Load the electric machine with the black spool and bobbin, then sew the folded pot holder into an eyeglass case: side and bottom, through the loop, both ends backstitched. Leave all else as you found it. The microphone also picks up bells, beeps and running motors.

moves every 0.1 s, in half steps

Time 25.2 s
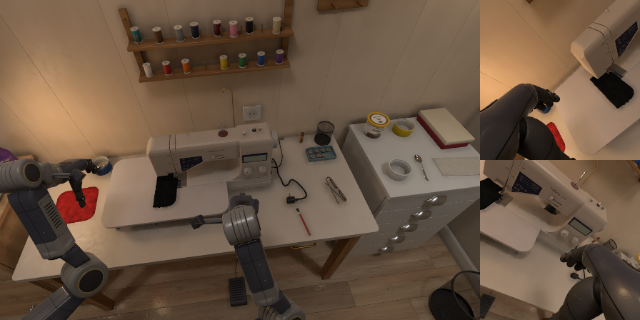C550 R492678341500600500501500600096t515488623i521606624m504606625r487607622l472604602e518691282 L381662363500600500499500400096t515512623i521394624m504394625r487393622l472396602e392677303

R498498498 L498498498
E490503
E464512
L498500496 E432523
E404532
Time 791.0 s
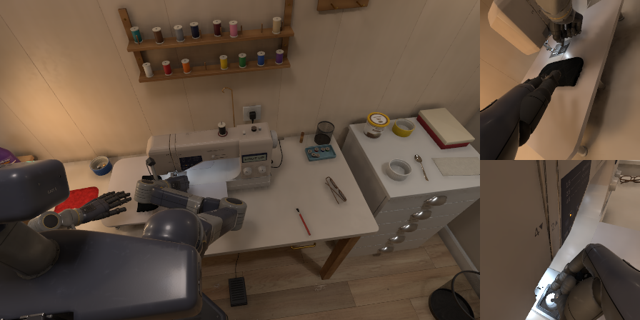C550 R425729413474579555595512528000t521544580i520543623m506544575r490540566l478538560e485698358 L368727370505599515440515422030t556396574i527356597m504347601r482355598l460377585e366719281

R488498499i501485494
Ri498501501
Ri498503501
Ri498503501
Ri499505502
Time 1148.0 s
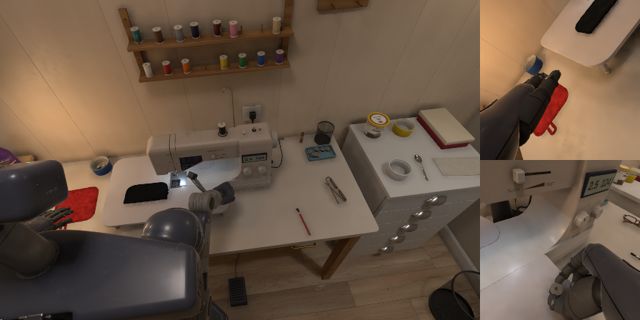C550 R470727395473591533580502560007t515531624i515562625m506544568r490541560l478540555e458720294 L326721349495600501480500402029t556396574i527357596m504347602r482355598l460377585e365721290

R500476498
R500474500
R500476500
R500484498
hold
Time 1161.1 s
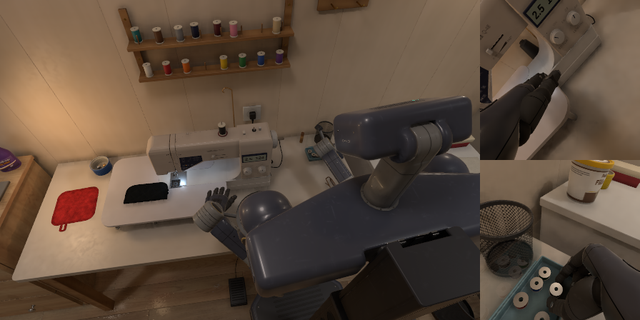C550 R596748465486591540596502529013t515527624i515565625m506544568r490541560l478540555e606719365 L475721369495600501491500400029t556396574i527357596m504347602r482355598l460377585e519721314

Ri499503500
hold
Ri500501500
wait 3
R500494498
R500484498
R500476498m500500502r500500502l500500502
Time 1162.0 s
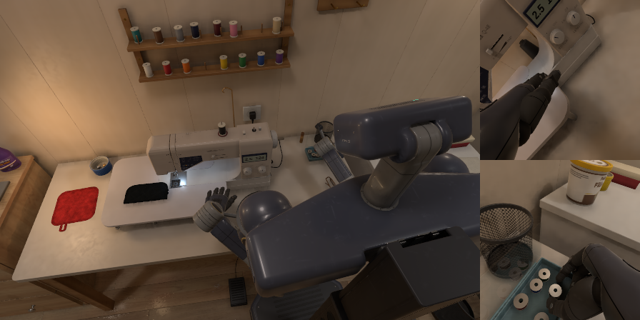C550 R596746464486590540596502529014t515526624i515567625m506544568r490541560l478540555e606719365 L475721369495600501491500400029t556396574i527357596m504347602r482355598l460377585e519721314

R502474498t500499500i500501500r500499503l500499503
R502480498m500500502l501498503
Rm500500502r500500502l501499503
R500498498m500500502r500500502
Rm500500502r500500502
Rm500500502
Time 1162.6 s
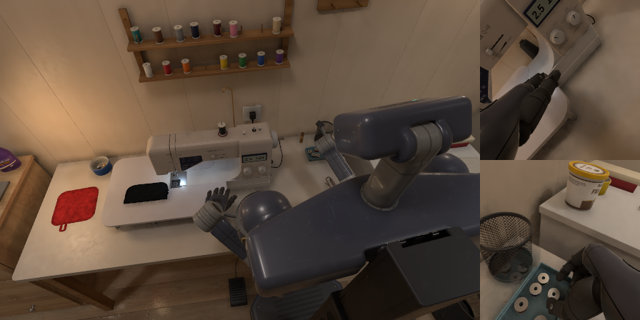C550 R596742464486590540596502529015t515526624i515568625m507543571r490540565l479539559e605718366 L475721369495600501491500400029t556396574i527357596m504347602r482355598l460377585e519721314

R500490498t500503500i500498500m500500503
R500476498t500507499i500494499m499500500r500501498l500500498
R500468498498498498500t500502500i500498500m500500502r500500501l500500501
R500472500499492496500t500499500r500500501l500500501
R498478502499488496500
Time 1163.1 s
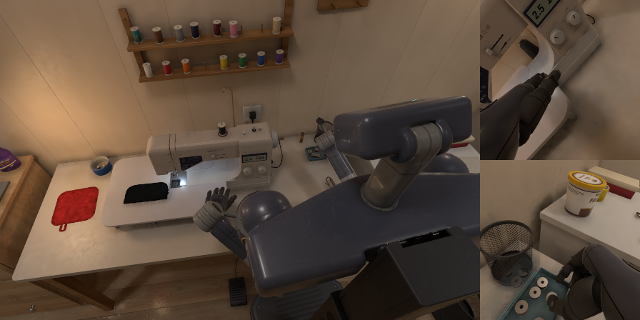C550 R596737464487591539595500531011t515529624i516566625m506543574r490540566l478539560e605718367 L475721369495600501491500400029t556396574i527357596m504347602r482355598l460377585e519721314

R498480500497486495500
R498480500497482493500
R498482502498480491500
R496482501498480491500
R494480499498480491500
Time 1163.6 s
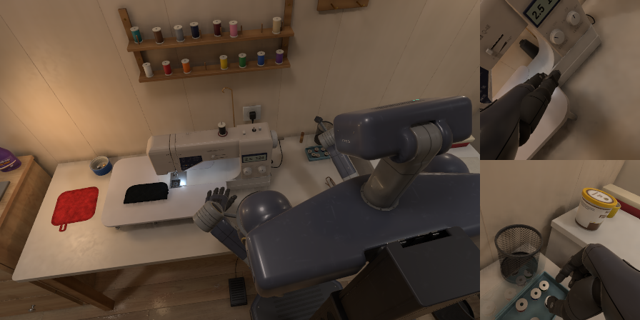C550 R595732465487593535588495547012t515528624i516566625m507543574r490540566l478539560e606718367 L475721369495600501491500400029t556396574i527357596m504347602r482355598l460377585e519721314

R494480499498478491500
R492482498496478491500
R490482500496476491500
R489482502496474489500
R489484502496474489500
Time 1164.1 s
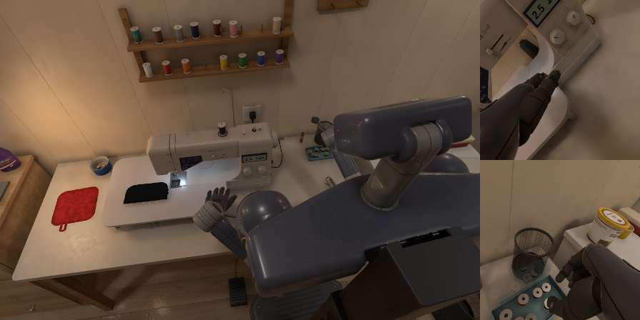C550 R593727465489595528575489566012t515528624i516566625m507543574r490540566l478539560e606718368 L475721369495600501491500400029t556396574i527357596m504347602r482355598l460377585e519721314

R488486499496474489500
R485486501496474489500
R483486502496472489500
R480486506496472491500
R477486509496474491500
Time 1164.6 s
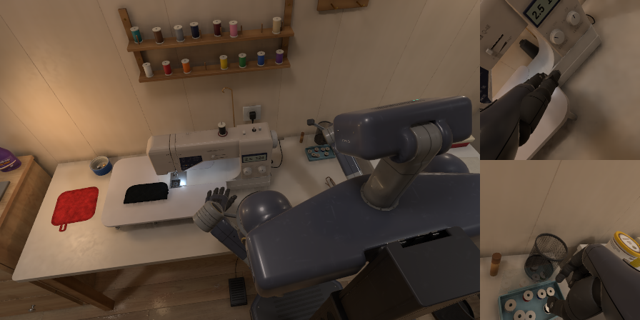C550 R588724466492597522554485583012t515528624i516566625m507543574r490540566l478539560e607717370 L475721369495600501491500400029t556396574i527357596m504347602r482355598l460377585e519721314

R475486511496476489500
R473488510498476489500
R475490511498476491500
R477492511495476493500
R481492512496478491500
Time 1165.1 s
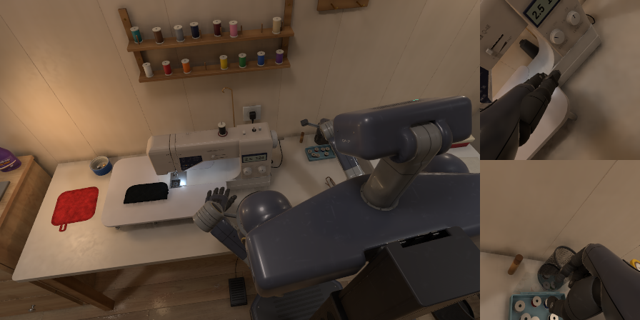C550 R581721469497598517532485594012t515528624i516566625m507543574r490540566l478539560e606715375 L475721369495600501491500400029t556396574i527357596m504347602r482355598l460377585e519721314

R485494513498480491500
R487494512499482494500
R491496512497484493500
R493498515497484493500
R496502518499484496500
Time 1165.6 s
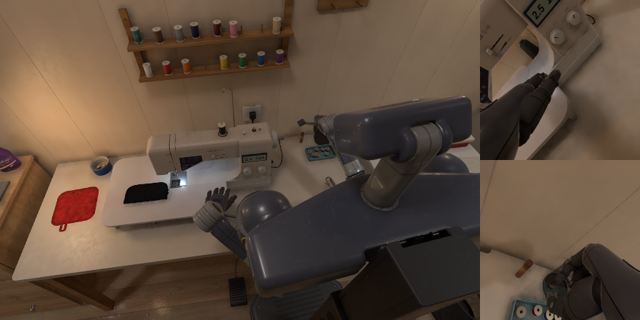C550 R578720473502599515514485598012t515528624i516566625m507543574r490540566l478539560e606713380 L475721369495600501491500400029t556396574i527357596m504347602r482355598l460377585e519721314

R499508516499486496500
R498514518499486494500
R499514514499488496500
R501506506
hold
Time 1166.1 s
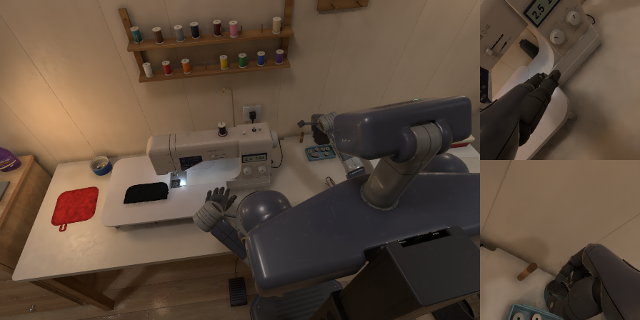C550 R578723477504599514502486599012t515528624i516566625m507543574r490540566l478539560e607711382 L475721369495600501491500400029t556396574i527357596m504347602r482355598l460377585e519721314

R500498498
hold
R500502498
R500506498
R500510498
R500510498
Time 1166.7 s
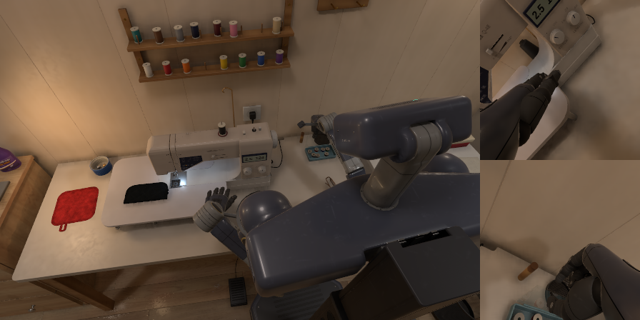C550 R578725477504599514503486599012t515528624i516566625m507543574r490540566l478539560e607712381 L475721369495600501491500400029t556396574i527357596m504347602r482355598l460377585e519721314

R500508498
R500508498
R500510498
R500510498
R500510498
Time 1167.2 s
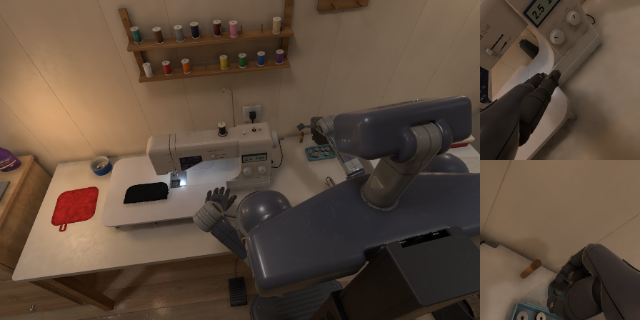C550 R578727477504599514503486599012t515528624i516566625m507543574r490540566l478539560e607713380 L475721369495600501491500400029t556396574i527357596m504347602r482355598l460377585e519721314

R500510498
R500510498
R500508498
R500504498
R503502497502500500500
